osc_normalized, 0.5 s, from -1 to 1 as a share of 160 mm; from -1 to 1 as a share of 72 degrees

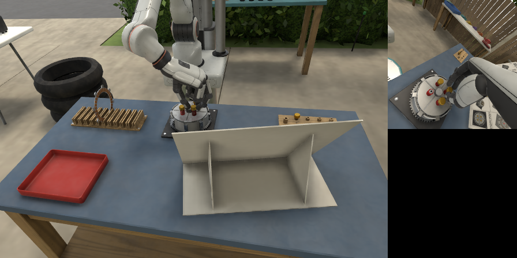R 550 128 110, 1 2 -100, -24 97 2, 17, tips 21 47 176, 34 85 177, 9 85 177, -14 61 79, -31 59 72. Base. Camera 1304 316 636, -75 -19 -64, -19 98 -7

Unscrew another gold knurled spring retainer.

[-0.012, 0.009, 0.031, 0.001, 0.004, -0.670, 0.73, 0.000, -0.010, 0.001, 0.000, 0.010, 0.000, 0.000, 0.008, 0.000, 0.003, -0.031, 0.047, 0.003, -0.023, 0.057, 0.000, 0.000, 0.000]
